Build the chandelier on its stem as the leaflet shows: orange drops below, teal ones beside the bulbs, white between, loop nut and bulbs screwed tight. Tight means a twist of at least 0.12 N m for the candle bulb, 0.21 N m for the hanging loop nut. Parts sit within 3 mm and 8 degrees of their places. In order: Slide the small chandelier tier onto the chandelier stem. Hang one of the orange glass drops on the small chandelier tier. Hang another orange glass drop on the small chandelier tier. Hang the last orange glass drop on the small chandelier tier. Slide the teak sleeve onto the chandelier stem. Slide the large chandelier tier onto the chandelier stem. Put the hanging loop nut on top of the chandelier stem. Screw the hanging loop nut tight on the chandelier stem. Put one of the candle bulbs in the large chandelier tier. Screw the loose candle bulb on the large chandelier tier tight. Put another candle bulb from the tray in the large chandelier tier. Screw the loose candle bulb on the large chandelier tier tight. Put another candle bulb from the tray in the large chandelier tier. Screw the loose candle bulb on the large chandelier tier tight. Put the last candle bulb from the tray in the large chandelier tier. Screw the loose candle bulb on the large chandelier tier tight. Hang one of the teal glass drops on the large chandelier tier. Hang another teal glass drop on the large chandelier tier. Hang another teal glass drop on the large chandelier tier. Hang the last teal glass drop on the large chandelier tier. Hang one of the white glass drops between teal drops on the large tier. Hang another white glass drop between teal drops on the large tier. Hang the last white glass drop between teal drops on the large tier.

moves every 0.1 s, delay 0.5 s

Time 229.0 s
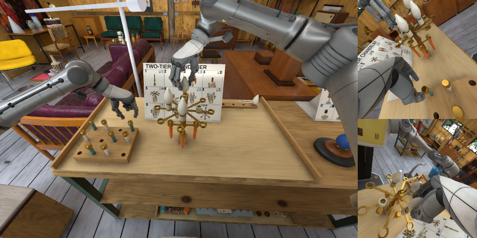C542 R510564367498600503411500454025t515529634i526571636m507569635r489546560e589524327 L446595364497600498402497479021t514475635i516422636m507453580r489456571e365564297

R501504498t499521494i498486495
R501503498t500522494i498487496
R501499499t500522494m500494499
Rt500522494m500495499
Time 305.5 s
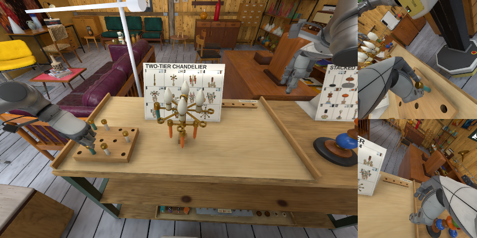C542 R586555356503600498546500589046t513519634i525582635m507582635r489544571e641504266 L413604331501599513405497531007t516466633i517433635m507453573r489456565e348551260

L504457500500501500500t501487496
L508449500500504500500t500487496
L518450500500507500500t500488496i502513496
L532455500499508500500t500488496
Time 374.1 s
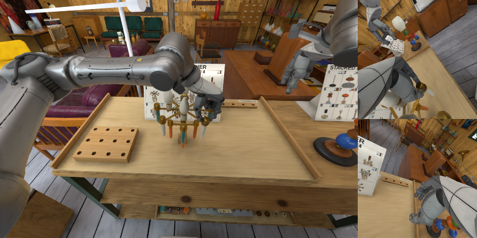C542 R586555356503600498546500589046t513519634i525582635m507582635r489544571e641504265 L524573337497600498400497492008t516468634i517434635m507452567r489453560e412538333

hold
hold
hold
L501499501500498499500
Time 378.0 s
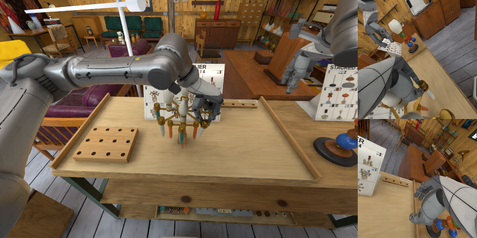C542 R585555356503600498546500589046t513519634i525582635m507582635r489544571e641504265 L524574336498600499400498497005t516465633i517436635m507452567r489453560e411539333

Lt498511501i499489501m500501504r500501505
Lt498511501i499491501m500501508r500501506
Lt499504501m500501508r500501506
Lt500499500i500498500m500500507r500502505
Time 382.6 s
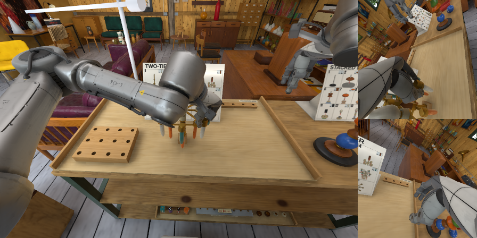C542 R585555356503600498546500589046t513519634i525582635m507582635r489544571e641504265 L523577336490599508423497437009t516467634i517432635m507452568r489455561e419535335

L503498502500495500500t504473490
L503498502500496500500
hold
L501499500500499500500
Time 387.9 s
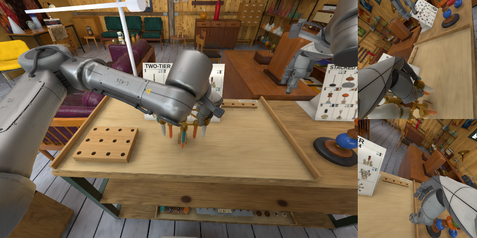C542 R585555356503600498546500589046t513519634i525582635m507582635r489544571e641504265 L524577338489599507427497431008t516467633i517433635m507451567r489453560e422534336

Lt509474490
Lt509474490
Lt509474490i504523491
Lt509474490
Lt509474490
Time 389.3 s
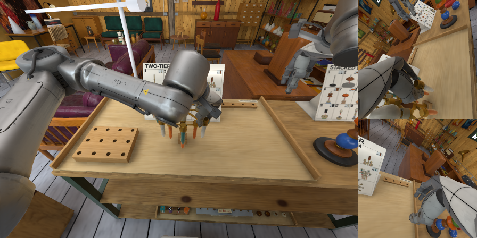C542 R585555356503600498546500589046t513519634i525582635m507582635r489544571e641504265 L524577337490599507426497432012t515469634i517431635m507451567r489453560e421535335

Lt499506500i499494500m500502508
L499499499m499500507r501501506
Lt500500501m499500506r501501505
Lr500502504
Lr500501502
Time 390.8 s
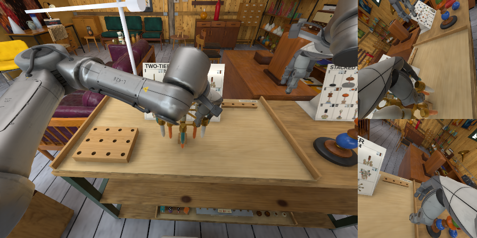C542 R585555356503600498546500589046t513519634i525582635m507582635r489544571e641503265 L524572337490599507426497432024t514477634i516421635m506454579r489456571e421529334

L451481510
L449492510499500500500
L449499510499500500500
L448502511499500500500
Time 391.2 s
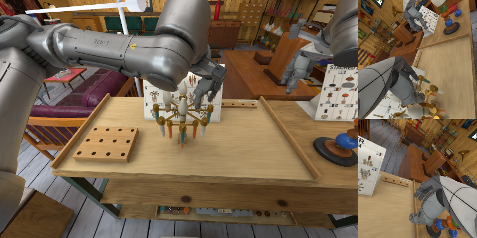C542 R585555356503600498546500589046t513519634i525582635m507582635r489544571e640504266 L520554339490599507426497432024t514477634i516421635m506454580r489456571e416519331

L447502511
L446502511499499500500
L447502510e461506464
L448502510499500500500e466503463
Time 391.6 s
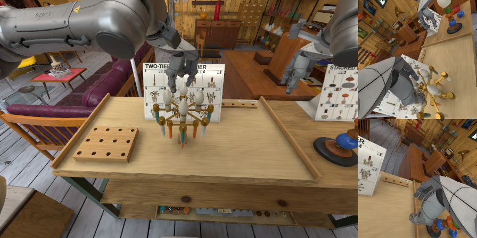C542 R585555356503600498546500589046t513519634i525582635m507582635r489544571e641504265 L499545343492599505426498433024t514477634i516421635m506454580r489456571e393519319

L448502510499500500500
L448502510499500500500
L447502510499500500500
L447502511
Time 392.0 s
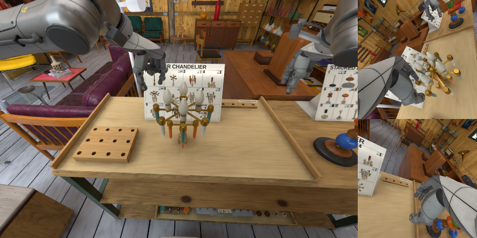C542 R586555356503600498546500589046t513519634i525582635m507582635r489544571e641504265 L479546348492600505426497432024t514477634i516421635m506454580r489456571e378522309

L448502512499499500500
L451502511
L454503510500500500500
L463502508500500500500
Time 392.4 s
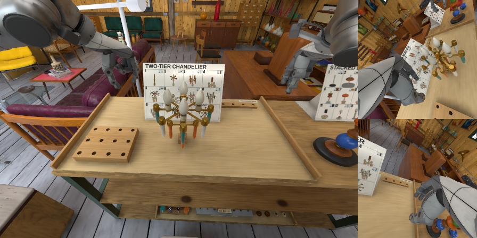C542 R586555356503600498546500589046t513519634i525582635m507582635r489544571e641504266 L454548353493600503426497433024t514477634i516421635m506454580r489456571e362524288

L474500505
L487499502
hold
L501499499500500500500
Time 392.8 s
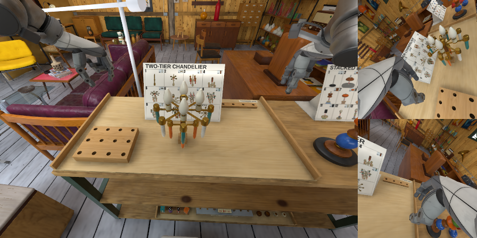C542 R586555356503600498546500589046t513519634i525582635m507582635r489544571e641504266 L434549358494600502426497432024t514477634i516421635m506454580r489456571e357524278

hold
hold
hold
hold
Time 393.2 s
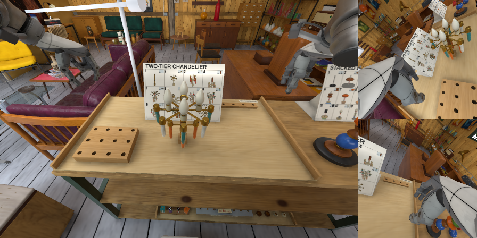C542 R586555356503600498546500589046t513519634i525582635m507582635r489544571e641504266 L422549360494600502426497432024t514477634i516421635m506454580r489456571e355524273

hold
L501499499
hold
L501499499
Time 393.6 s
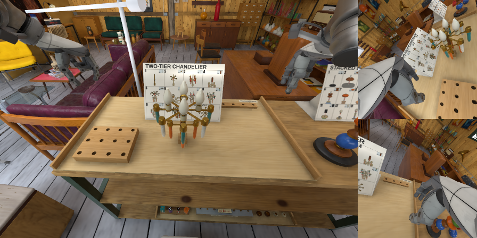C542 R586555356503600498546500589046t513519634i525582635m507582635r489544571e641504266 L422549360494600502426497433024t514477634i516421635m506454580r489456571e355524273

hold
hold
hold
hold
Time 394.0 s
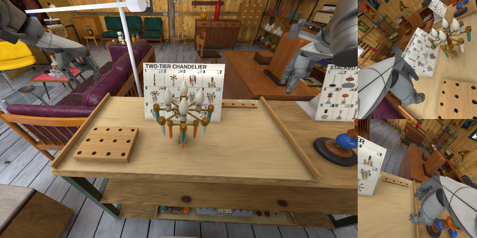C542 R586555356503600498546500589046t513519634i525582635m507582635r489544571e641504266 L422549360494600502426497433024t514477634i516421635m506454580r489456571e355524273

done
